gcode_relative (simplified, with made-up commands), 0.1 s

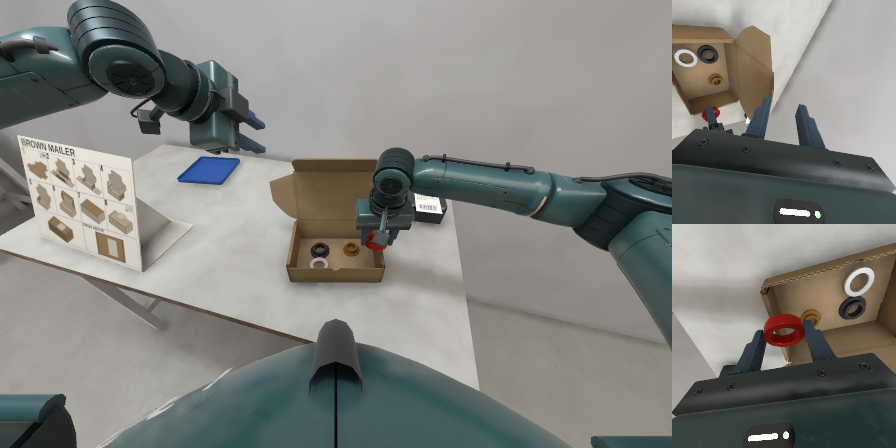R 465 -98 123, 15 -1 -99, 1 100 -1, 53. L 522 147 349, 66 -30 -69, 73 4 68, 35. Base. Head 0 45. Camera 111 0 529, 71 0 -71, 0 -100 0

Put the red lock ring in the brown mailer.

T1 G91 G1 X-1.3 Y12.8 Z-14.8 A0.0 B0.0 C0.3 S42.6
